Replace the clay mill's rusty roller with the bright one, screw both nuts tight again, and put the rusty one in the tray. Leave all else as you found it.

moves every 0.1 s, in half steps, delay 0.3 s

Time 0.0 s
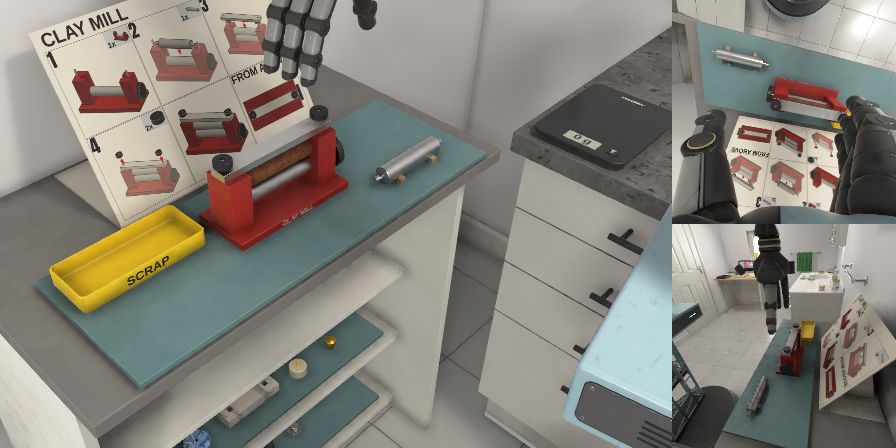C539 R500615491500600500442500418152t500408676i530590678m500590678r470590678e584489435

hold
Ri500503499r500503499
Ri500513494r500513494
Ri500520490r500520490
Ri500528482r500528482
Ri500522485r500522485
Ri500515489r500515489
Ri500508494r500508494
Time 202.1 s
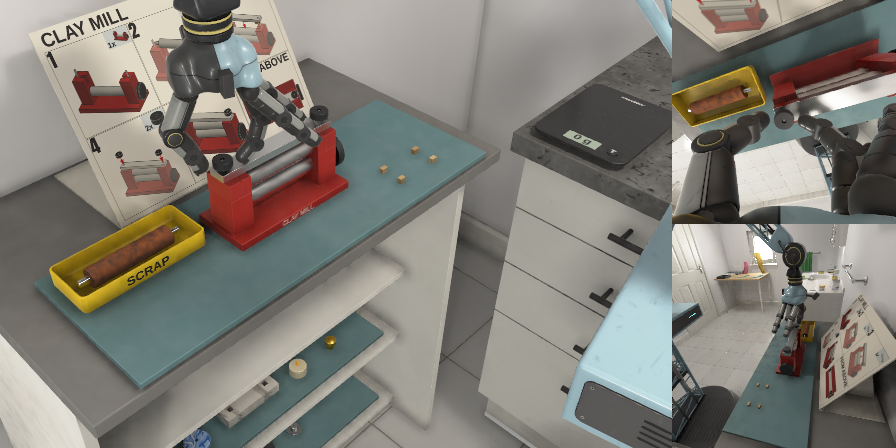C539 R463646466501600500583499556038t500468676i530625657m500530678r470623659e534507408

R501498499499402501500
R501500501500402500500
R500500500500402500500
R500500500500400500500
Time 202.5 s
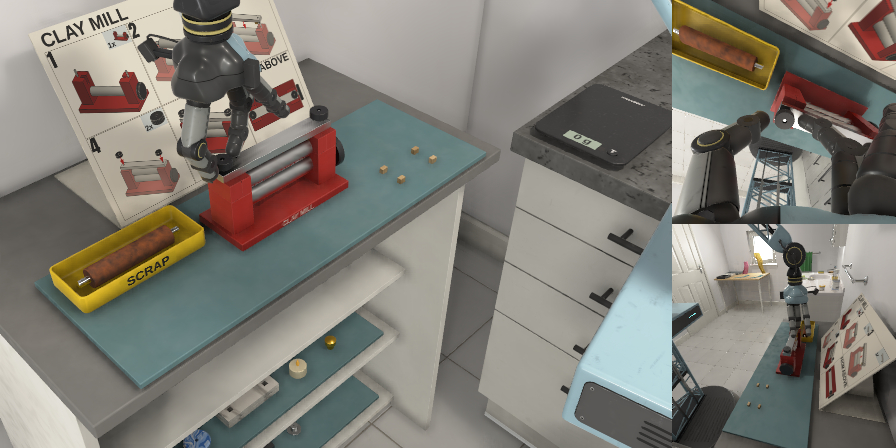C539 R463646466500600500526500597038t500468676i530625657m500529678r470622659e538505415

R501500501500400500500
R500500500500402500500
R500500500499402499500
R500498500499402499500
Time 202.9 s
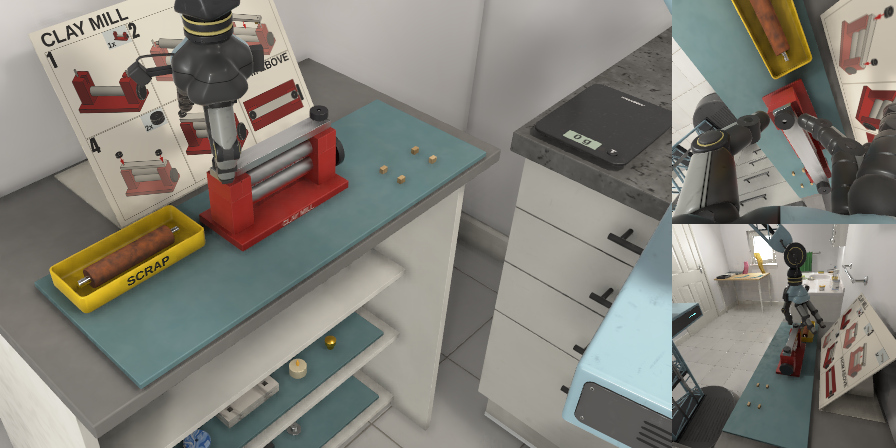C539 R463646466500600501456499590038t500468676i530625657m500529678r470622659e542504422

R501498501500400500500
R501500501499400501500
R501500501499402501500
R501500501500402500500
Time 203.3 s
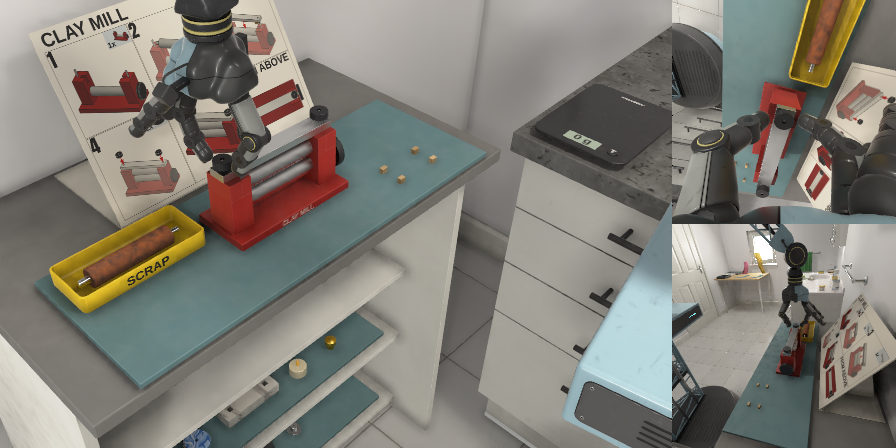C539 R463646466500600501408500539038t500468676i530625657m500529678r470622659e545504429

R500500500500402500500
R499500499500400500500
R499500501499402499500
R500500500499402499500
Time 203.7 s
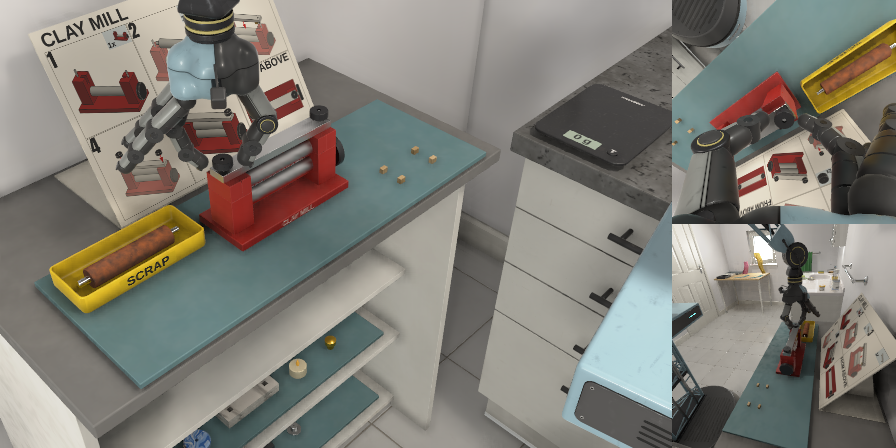C539 R464646466499600500405500470038t500468676i530625657m500529678r470622659e549505437

R500500500500402500500
R500500500500400500500
R500500500500400500500
R500502500500400500500
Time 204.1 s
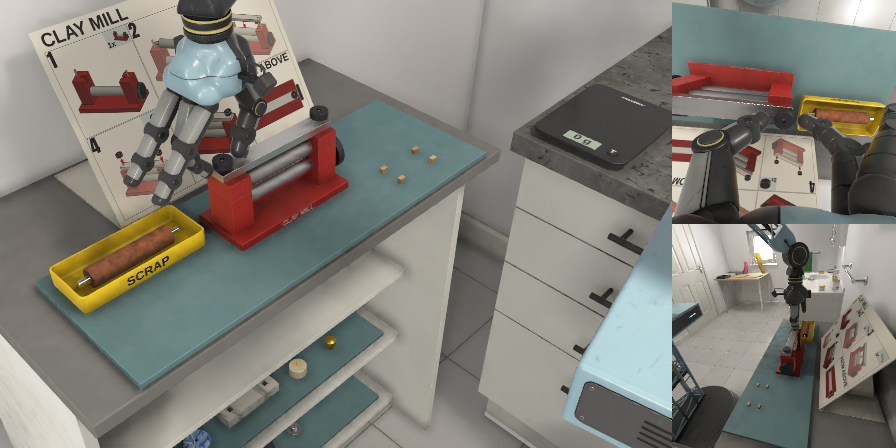C539 R463646467500600500448500415038t500468676i530625657m500529678r470622659e553506445

R500502500500402500500
R500500500500402500500
R500500500499402501500
R501500501500400500500
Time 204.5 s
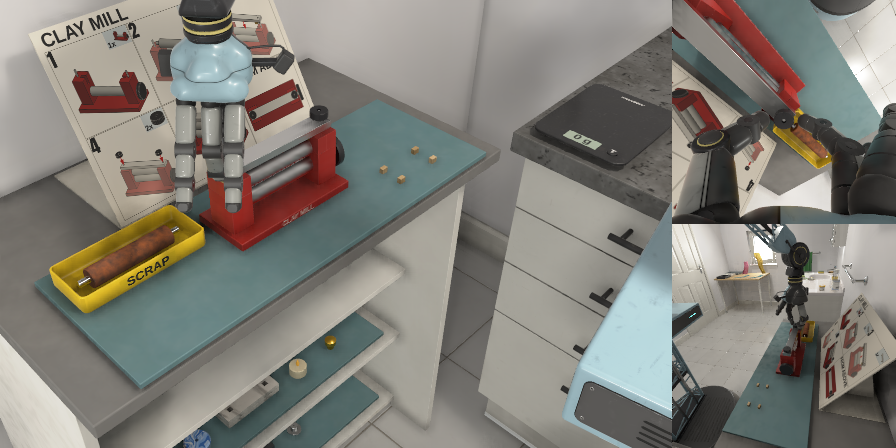C539 R464646467500600500516500401038t500468676i530625657m500529678r470622659e556509453

R501500501500400500500
R499500499500402500500
R500500500499402499500m500499500r500502498
R501502499499422499500t500504500m500495500e517530544
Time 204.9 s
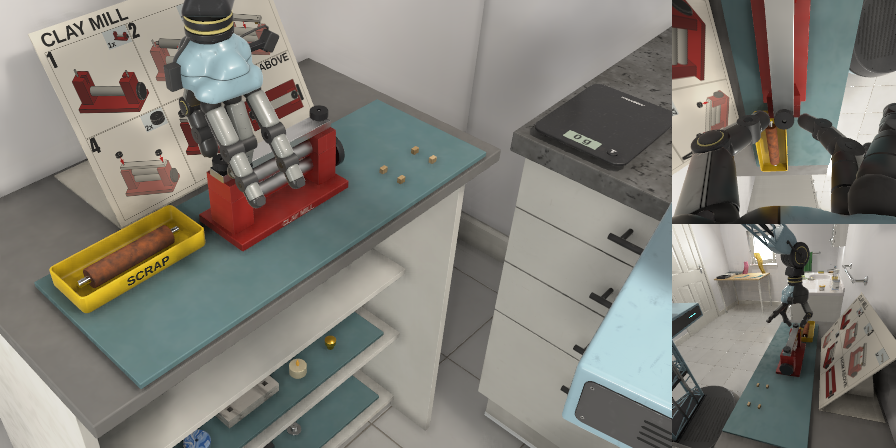C539 R463646467500600500577500436038t500468676i530625657m500529678r470622659e560513462

R500502500500452500500t500505500m500494500
R500500500499478501500t500505500m500494500r500503497e511514523
Rt500505500m500494500
R501500501500500500500t500505500m500494500
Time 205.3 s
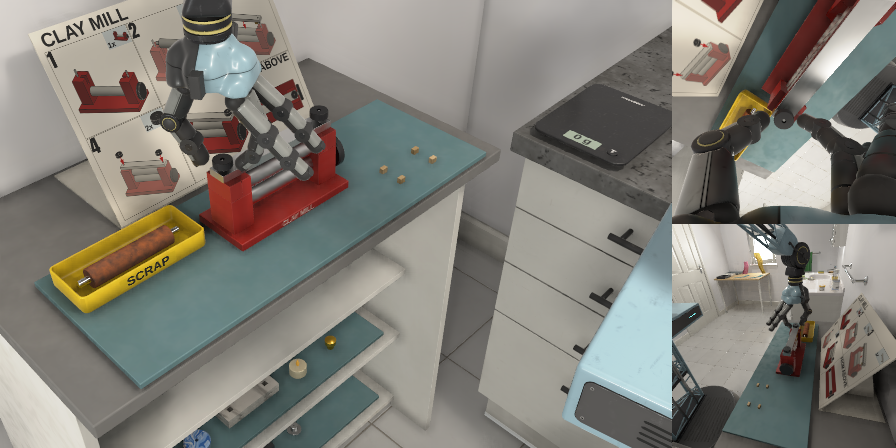C539 R463646467501600500599499486032t500470676i530625657m500526678r470621660e563518470

Rt500505500m500498499
Rt500501500m500497499
R500502500500524500500t500506498i500496503m500487495r500502498
R500502500500562500500t500512495i500493506m500478491r500498502
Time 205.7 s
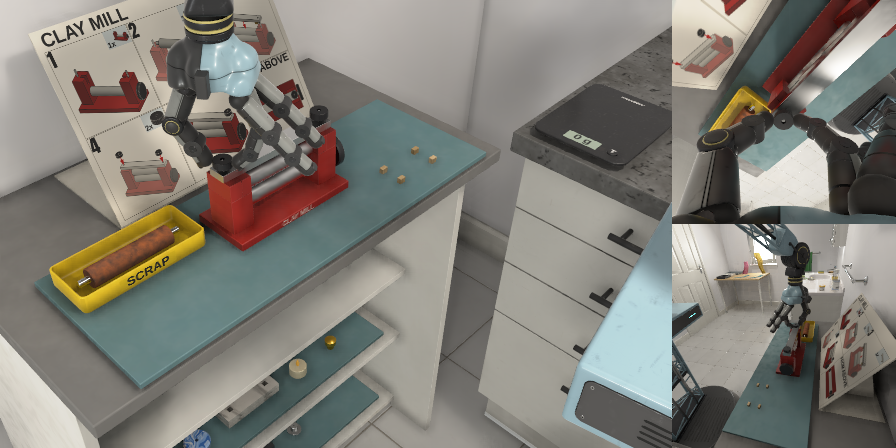C539 R463646467500600500599500489024t500475676i530625657m500522679r470621660e563519471

R499500499500590500500t500516494i500493506m500473489r500494505
R499498499500600500500t500515494i500492506r500492506
R500498500500602500500i500492506r500492506
R500498500500604500500i500492506r500494505
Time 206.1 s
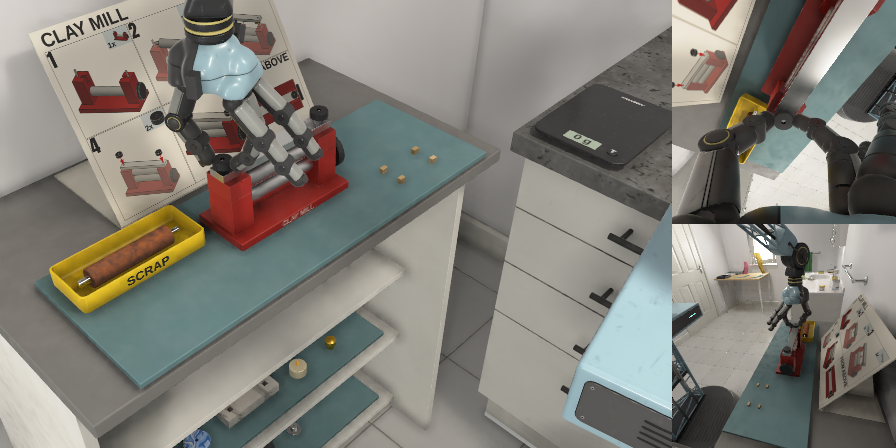C539 R464646467500600500589500454021t500476675i530619661m500521678r470618663e561516466

R500498500500602500500i500492505r500494504
R500498500500602500500i500492505r500496503
R500498500501602499500i500492505r500498501
R500498500501602499500i500492505
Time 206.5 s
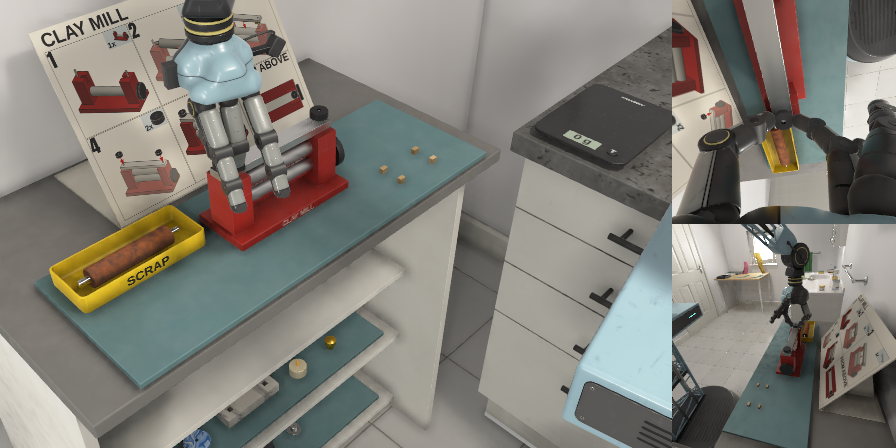C539 R464646467500600499535499407021t500476675i530610668m500520678r470610669e558511457

R501498501500602500500i500492504
R501498501500602500500
R501498501500602500500
R501498501501602499500i500496501
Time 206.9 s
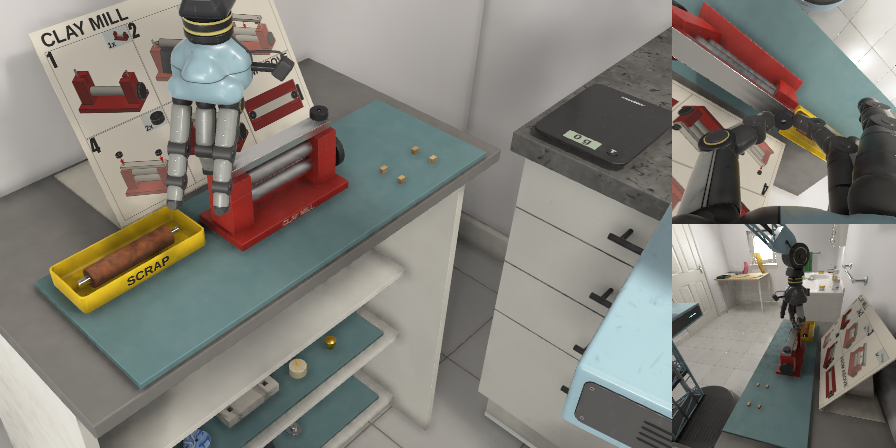C539 R464646466500600499464499407021t500476675i530601674m500520678r470604673e554507448

R501498501501602499500
R501498501501602499500
R501498501500602500500
R500498500500602500500
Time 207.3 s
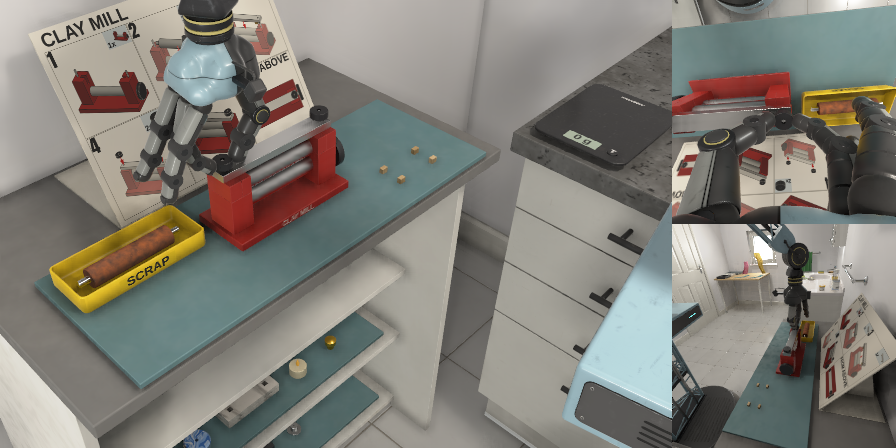C539 R463646466500600500411500455021t500476675i530595676m500520678r470603673e550505440

R500498500500602500500
R501498499501602499500
R501498499501602499500
R501498499500602500500
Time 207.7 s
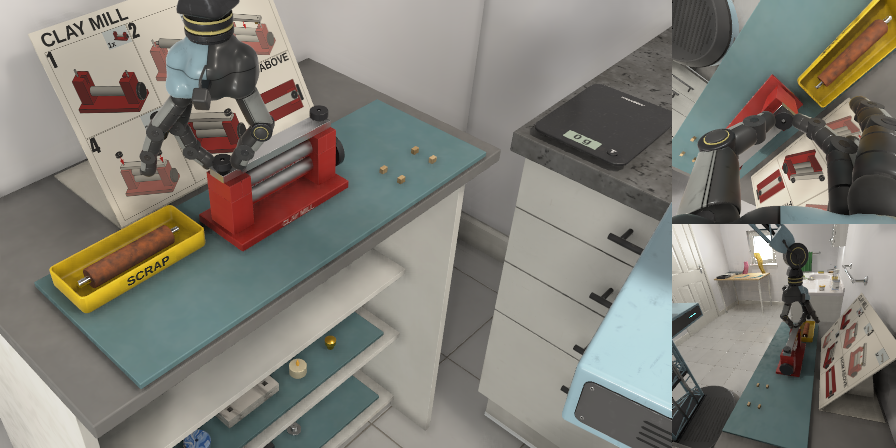C539 R463646466500600500403500526021t500476675i530594676m500520678r470603673e547504433

R501498499500602500500
R501498499500602500500
R501498499500602500500e484502468
R501498499500602500500
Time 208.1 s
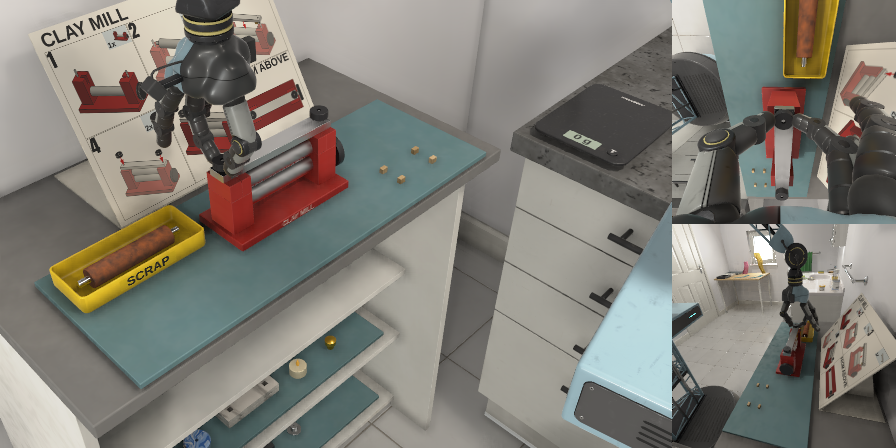C539 R463646467500600500445500584021t500476675i530594676m500520678r470603673e543504425

R501498499500602500500
R500498497500602500500
R501498499500602500500
R499498499499602499500
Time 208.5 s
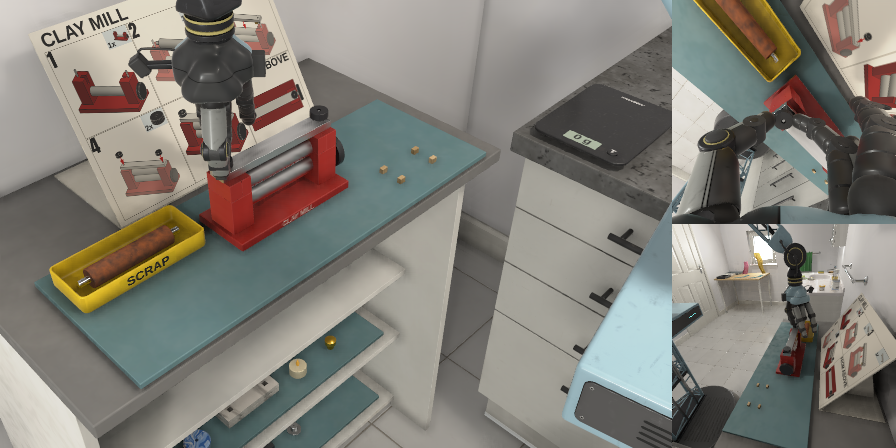C539 R463646467500600500515500599021t500476675i530594676m500520678r470603673e539504418

R499498499499604499500
R499498499500604500500
R499498499501602499500
R499498499501602499500
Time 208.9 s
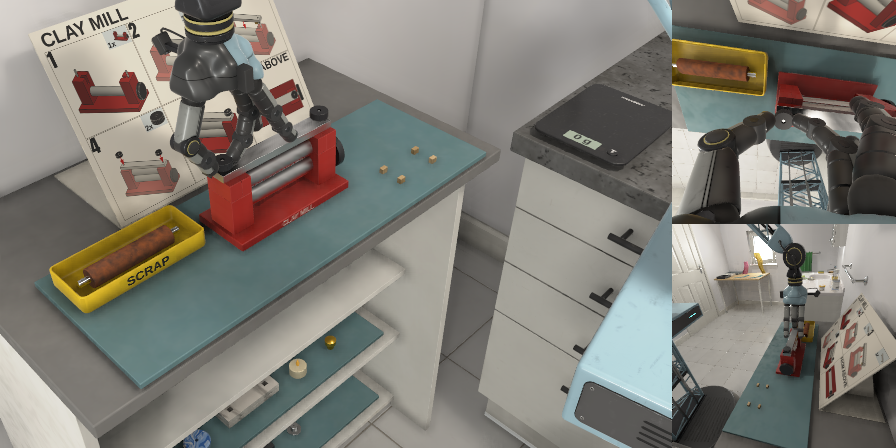C539 R463646467500600499578500563021t500476675i530594676m500521678r470603673e535506410

R499498499500598500500
R500496497501580501500
R499498499500562500500
R499498499500552500500
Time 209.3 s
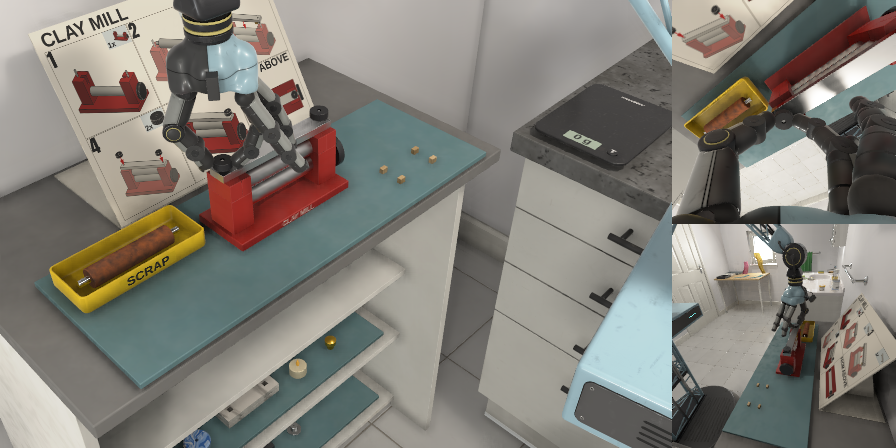C539 R463646467500600500600500496021t500476675i530594676m500521678r470603673e531509402

R499498499500550500500
R500496500500550500500
R500498500500548500500t500512496m500481493r500504498
R503498506500538500500t500504499m500494498r500501499e484514474
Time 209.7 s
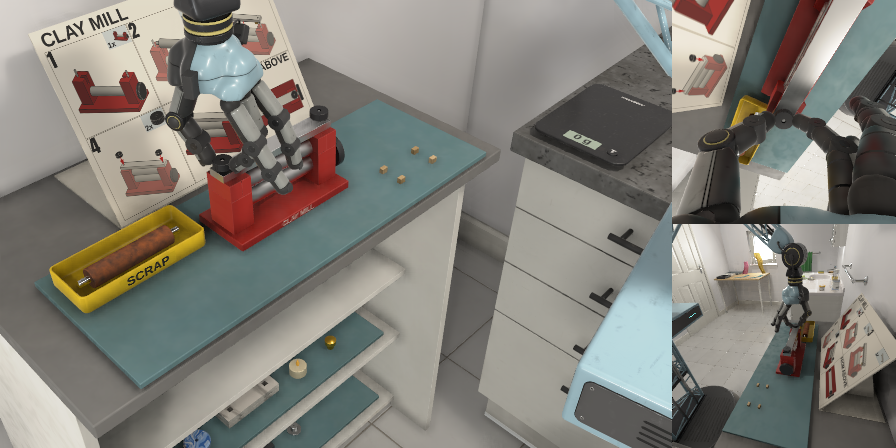C539 R464646467500600500590500457022t500476675i530594676m500521678r470603673e528510397

R503498506500526500500t500499500m500501500r500499500
Rm500501500r500499501e491510481
R501500501500504500500t500499500m500501500
Rt500499500
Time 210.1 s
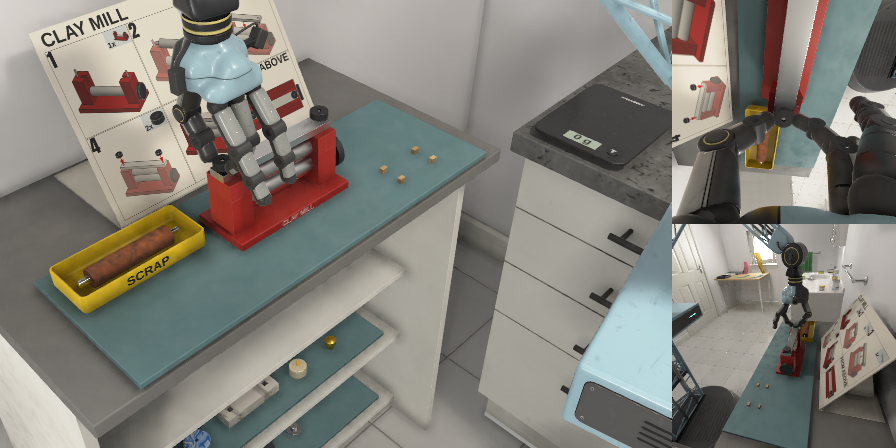C539 R463646466500600499575499434023t500475676i530594676m500522679r470603673e525513393

Rt500496500i500504498m500503500r500502499
Rt500492500i500512494m500508499r500508495
Rt500493500i500516491r500514490
Rt500496500i500521488m500504499r500511492
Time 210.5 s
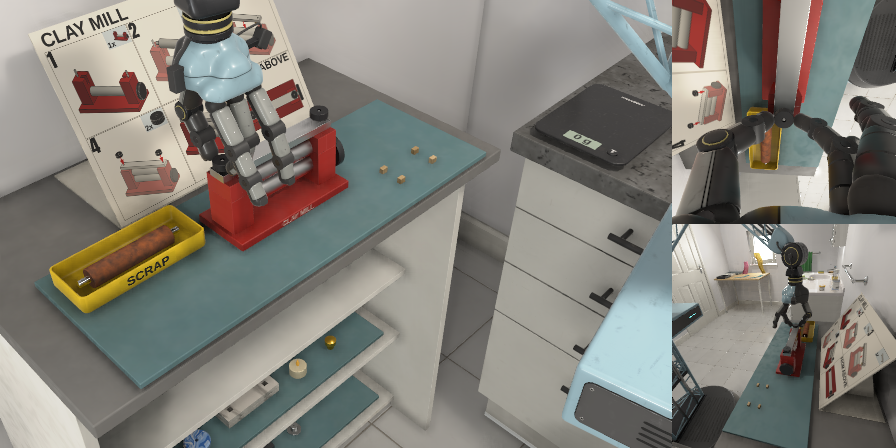C539 R463646467500600499574499433027t500474676i530594676m500524679r470604673e525514392

Rt500499500m500501500r500506495
R501490501t500497500i500511492m500503500r500505496e499500490
R503478500t500494500i500507494m500506500r500505496e498500477
R503454497t500490500i500506495m500510500r500507494e508492471
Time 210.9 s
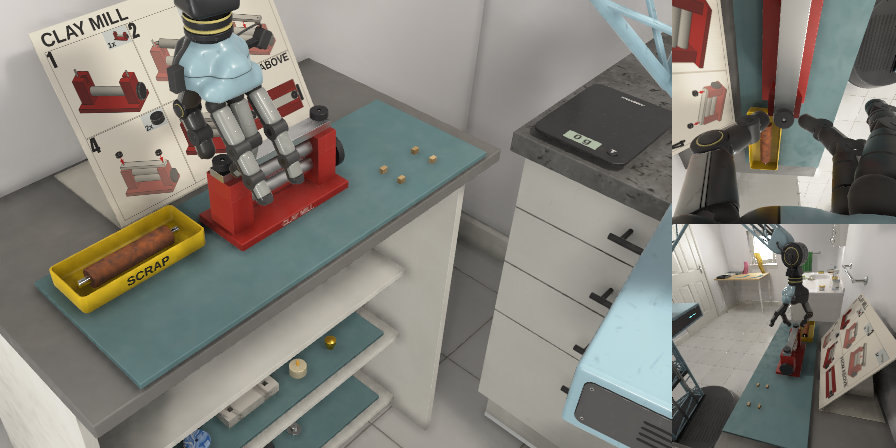C539 R463646467500600499574499433039t500468676i530617664m500530678r470615666e525514392

R507432493t500489500m500511500r500505496e515488461
R519414491t500488500i500502498m500512500r500505496e531474457
R533406483t500487500m500512500e547462456
R539414480r500505496e547466453
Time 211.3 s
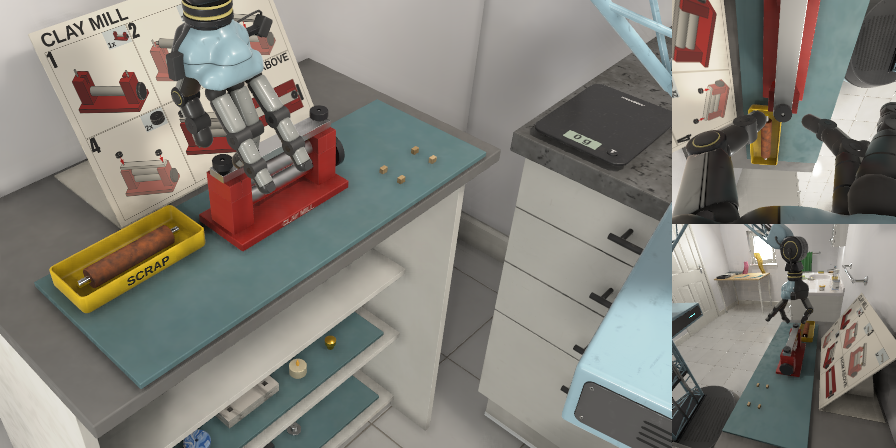C539 R464637466500600499574500433055t500460676i530624657m500539678r470617664e526512386

R540430479t500494500r500504496e541472459
R532454481i500503497e531480468
R523470489i500503497r500504496e520488478
R516484493r500503497e508498485
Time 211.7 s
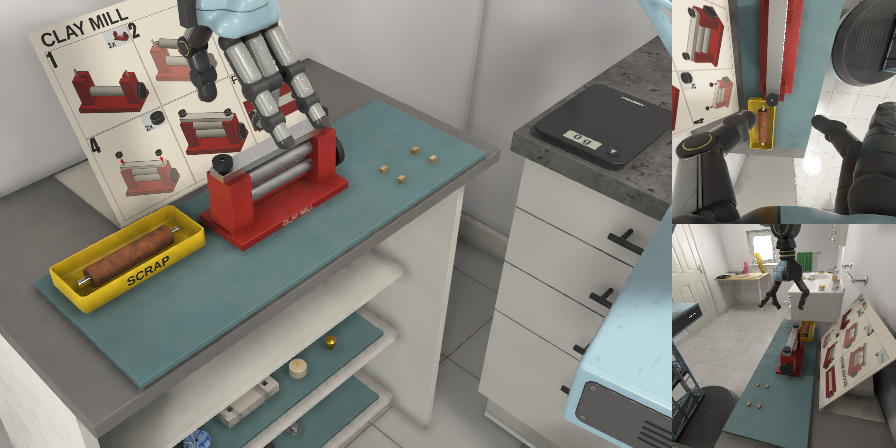C539 R471620462499600500574500433078t500448676i530620661m500550678r470622660e535505377

R506494497i500503497
Ri500503497
Ri500503497r500503497
Ri500503497
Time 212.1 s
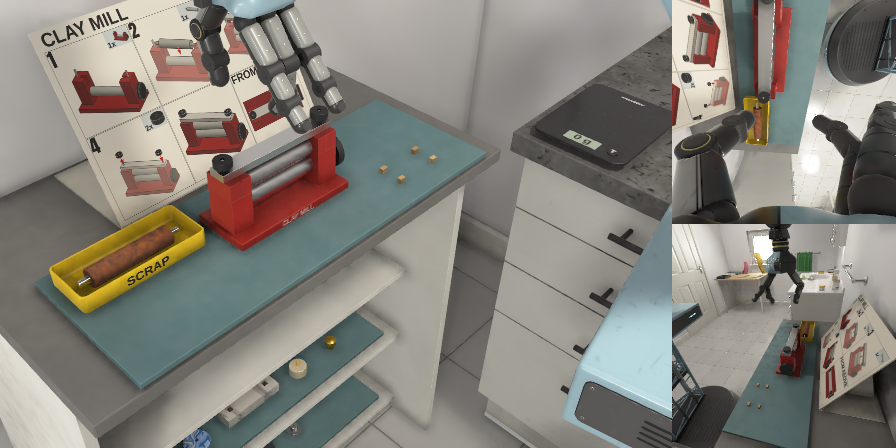C539 R475616461500600499574500433079t500448676i530619662m500550678r470620661e538504374

Ri500503497r500503497
Rr500503497
Ri500505496r500503497
Ri500506495r500503497
Rr500503497
Ri500505496
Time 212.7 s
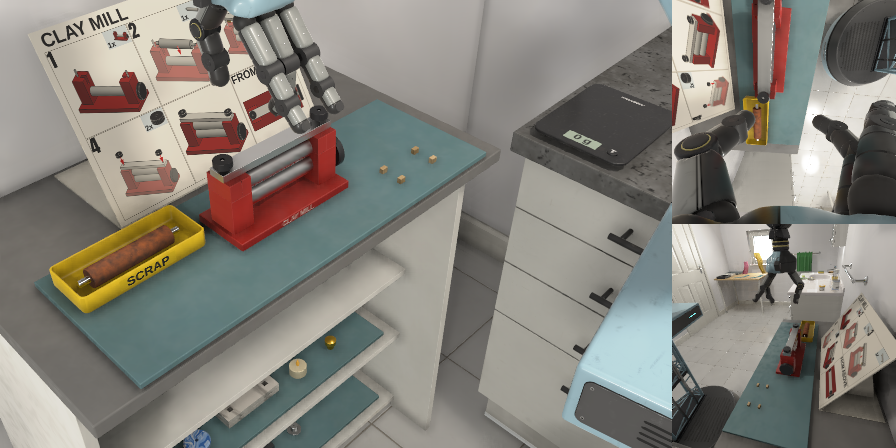C539 R475616461500600499574499433079t500448676i530615665m500550678r470618663e538504374

Ri500505496r500505496
Ri500505496
Ri500503497
Rr500505496
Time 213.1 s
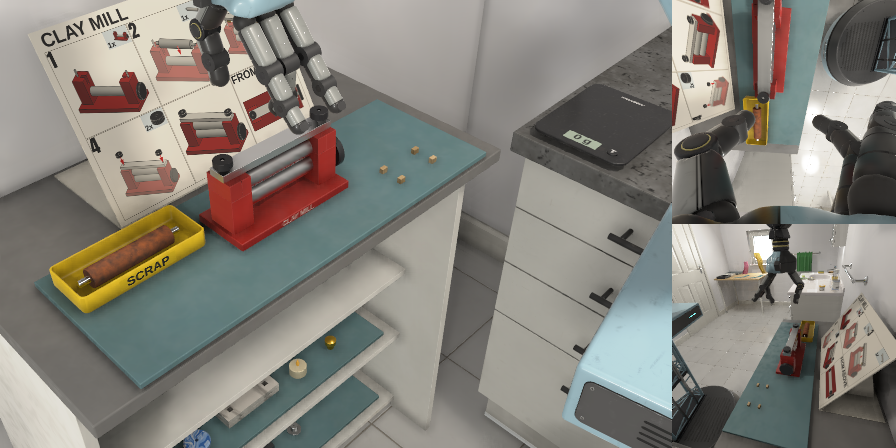C539 R475616461500600499574499433079t500448676i530620661m500550678r470616665e538504374

Rr500504496
hold
Rr500504496
Rr500503497
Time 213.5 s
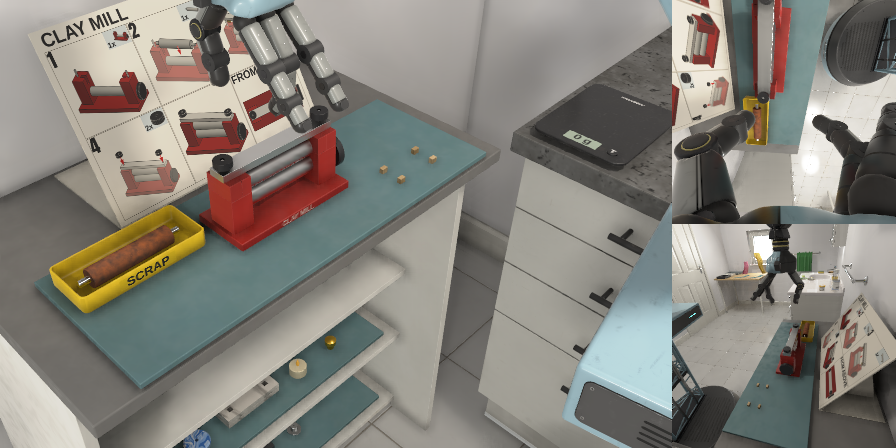C539 R475616461500600499574499433079t500448676i530624658m500550678r470621660e538504374

hold
hold
Rr500503497
hold
Rr500503497
Rr500503497
Rr500503497
Rr500506494
done
